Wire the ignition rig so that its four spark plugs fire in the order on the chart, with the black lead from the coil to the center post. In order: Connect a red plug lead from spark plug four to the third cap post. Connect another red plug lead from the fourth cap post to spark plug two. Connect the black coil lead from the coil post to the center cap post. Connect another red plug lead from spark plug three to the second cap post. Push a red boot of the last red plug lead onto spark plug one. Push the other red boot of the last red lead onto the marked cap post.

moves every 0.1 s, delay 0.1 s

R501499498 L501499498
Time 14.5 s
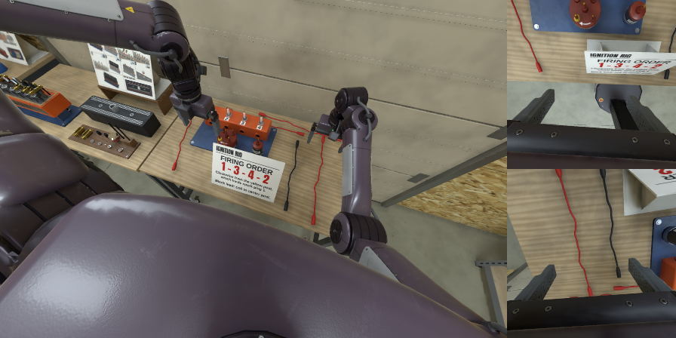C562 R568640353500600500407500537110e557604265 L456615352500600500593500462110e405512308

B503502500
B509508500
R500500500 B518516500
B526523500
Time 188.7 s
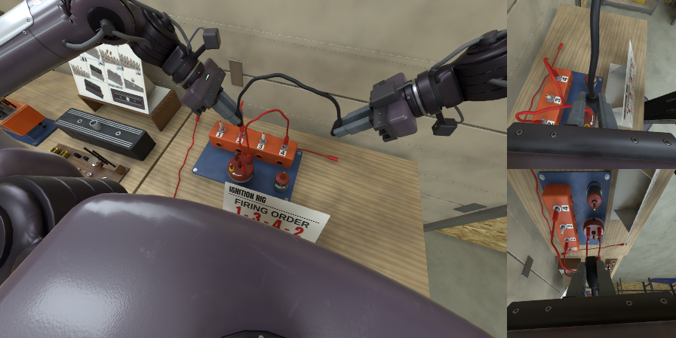C562 R545578320440577520473504404015e622523236 L489582332564576487479500402017e385542297

R478520500499502508500e501513509 L474512511500505500500
R483525501500501505500 L480516508500505500500
R487529501 L487521505
R490531501 L496526503500502501500
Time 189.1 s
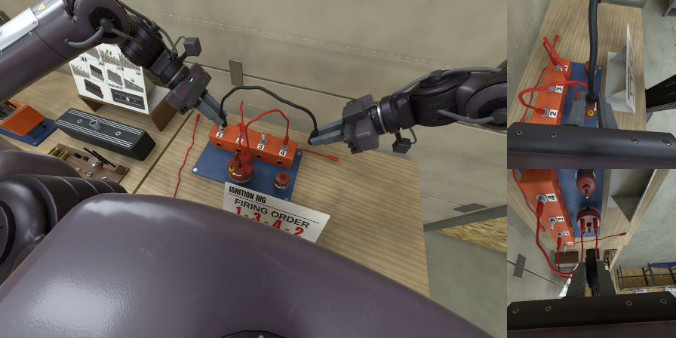C562 R535588320433571521471500404015e623529240 L479589337562576482472500404017e383544295

R491531501 L502530502
R492532502e496510515 L506531500501501500500
R492532502 L507532499501501500500
R491531501 L506532499e505498508
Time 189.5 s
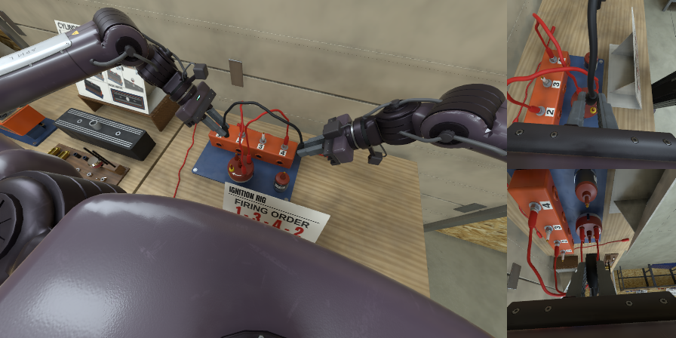C562 R531602322432571521471500404015e622534246 L479603338561577480470500405017e384545296

R491531501 L506532498500501500500
R493532501 L508532498
R495532501 L509533497
R497531499 L510530497
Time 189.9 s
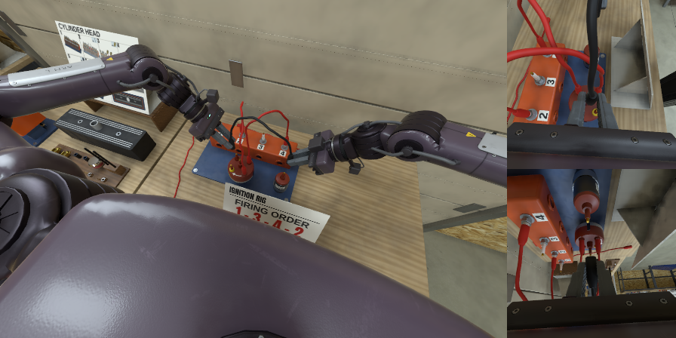C562 R527618323432571521471500404015e620541252 L483618338561577479468499405017e386546300

R499528498e496513508 L509528496
R500521498 L507521497e508499511
R500513499 L504512498
R500505499 L502504499
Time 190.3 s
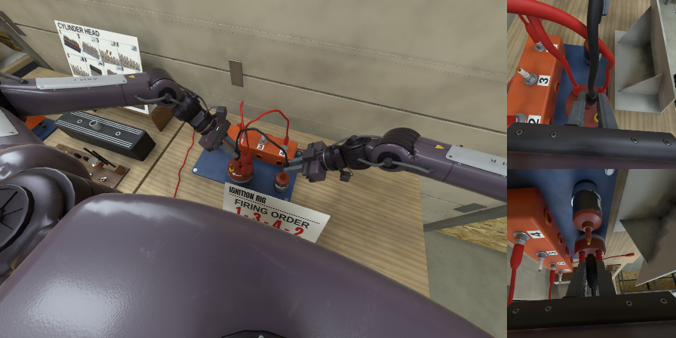C562 R526629323433571521471500404015e618546255 L486629337561577479468500405017e389546304

R501501498
hold
hold
hold
hold
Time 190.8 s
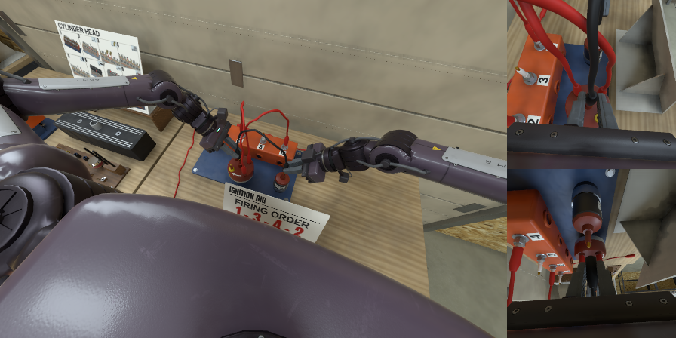C562 R526630323433571521471500404015e618547255 L486630337561577480469500405017e390546305

R502499499 L502499498
L503499498
R502499498
hold
hold
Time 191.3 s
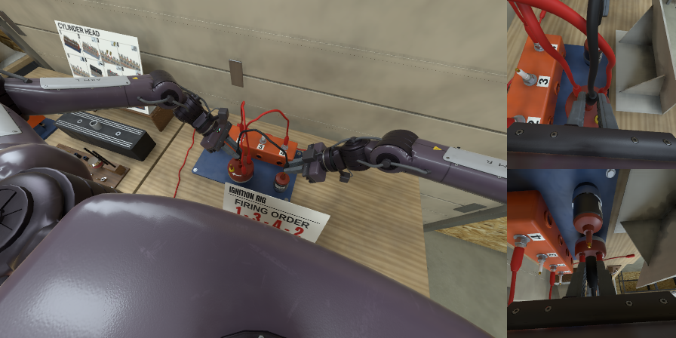C562 R527629323433571521471500404015e618547255 L487630337561577480468500405017e390546305

R500500499
R500501499
R500505500 L501502500
R500508500 L502504500
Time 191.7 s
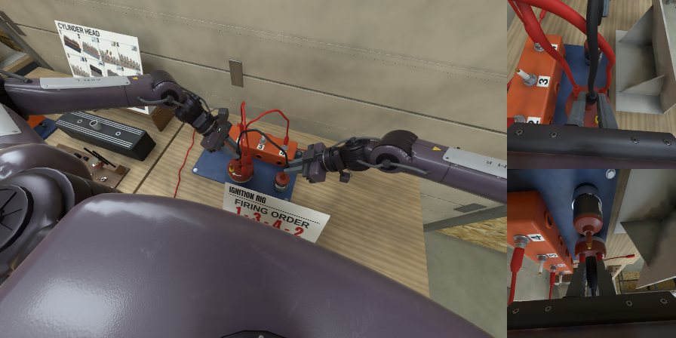C562 R527630323433571521471500404015e618547255 L487630337561577480469500405017e390546305

R500508500 L501506500
R500507499 L500506499
R500505498 L500505499
R500504498 L500504499
